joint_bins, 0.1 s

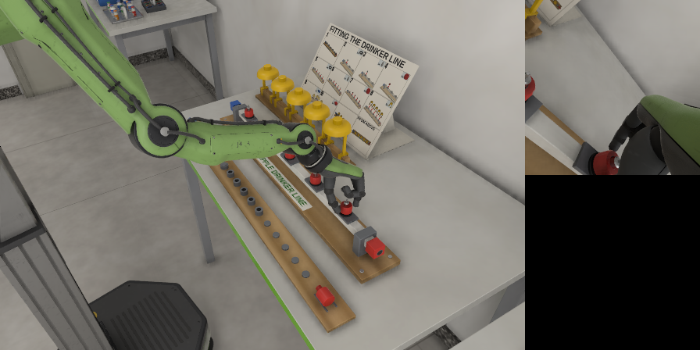R joints 14 26 57 -40 10, 515 -475 101, -9 -32 -94, 96 -28 0, 20, tips 15 23 124, 15 71 126, 6 43 74, -10 40 66. Torso joints 937. Base. Camera -48 -939 786, 45 63 -63, 78 -62 -7

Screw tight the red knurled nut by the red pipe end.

125 128 130 133 118 52 128 128 128 128 128 128 128 128 128 128 128 128 128 128 128 128
